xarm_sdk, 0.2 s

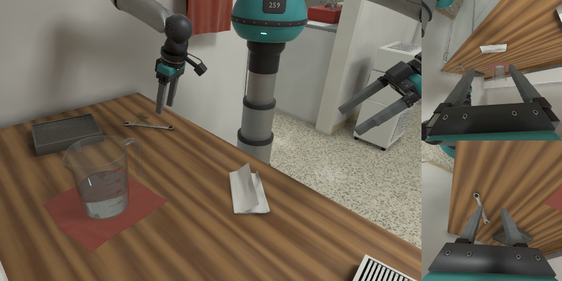R 233 -301 1013, -14 -21 -97, 91 -41 -4, 44. L 452 140 1104, 1 -73 -69, 100 5 -4, 80. Camera 1064 -143 1390, -86 -2 -51, -4 100 3
right.set_servo_cartesian([233.4, -301.3, 1013.5, -177.7, 14.6, 66.1])
right.set_gripper_position(463)
left.set_servo_cartesian([452.0, 139.9, 1103.5, -177.0, 46.5, 95.3])
left.set_gripper_position(850)

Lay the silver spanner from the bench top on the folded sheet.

right.set_servo_cartesian([203.2, -322.8, 997.2, -178.7, 18.4, 74.3])
left.set_servo_cartesian([452.3, 139.1, 1103.2, -176.9, 46.4, 95.4])
